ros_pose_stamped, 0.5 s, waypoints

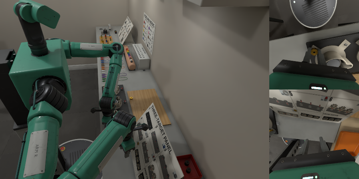R 337 -424 197, 0 0 -100, 15 -99 0, 38. L 327 -112 18, 0 0 -100, 51 86 0, 22. Base. Camera 215 -825 900, 29 73 -62, 94 -34 3
right_pose: {position: {x: 0.3369, y: -0.4244, z: 0.1974}, orientation: {x: -0.997, y: -0.073, z: 0.002, w: 0.000}}
right_gripper: {position: 0.0383}
left_pose: {position: {x: 0.3270, y: -0.1121, z: 0.0178}, orientation: {x: 0.263, y: 0.965, z: 0.002, w: 0.002}}
left_gripper: {position: 0.0221}
base: {forward: 0.0000, left: 0.0000, turn_left: 0.000}

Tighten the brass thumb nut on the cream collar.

right_pose: {position: {x: 0.3366, y: -0.4246, z: 0.1973}, orientation: {x: -0.997, y: -0.073, z: 0.002, w: 0.001}}
left_pose: {position: {x: 0.3243, y: -0.1122, z: 0.0179}, orientation: {x: 0.674, y: 0.739, z: 0.001, w: 0.001}}
left_gripper: {position: 0.0001}
base: {forward: -0.0001, left: 0.0001, turn_left: 0.000}
